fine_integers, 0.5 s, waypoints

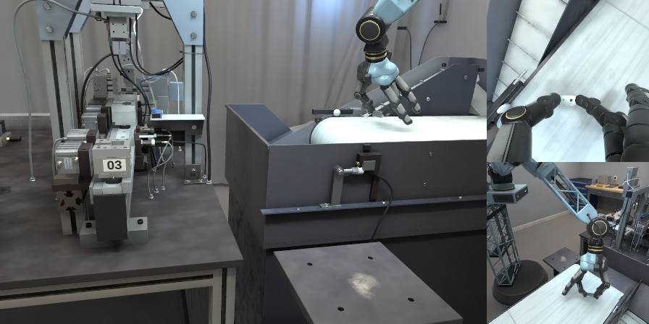R 643 -696 268, -7 -43 -90, -99 17 0, 25, tips 0 -25 176, 30 108 170, 0 23 178, -30 104 173. Camera 370 577 484, 49 -81 -32, -85 -53 4
64347,-69602,26843,17857,-21153,4113,2517,0,-2507,17551,3034,10764,16977,0,2339,17764,-3034,10403,17281

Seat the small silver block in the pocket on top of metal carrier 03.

65330,-61762,33456,19534,-19880,4386,1054,0,-1873,17326,3034,9824,17546,0,1236,17440,-3034,10817,17040
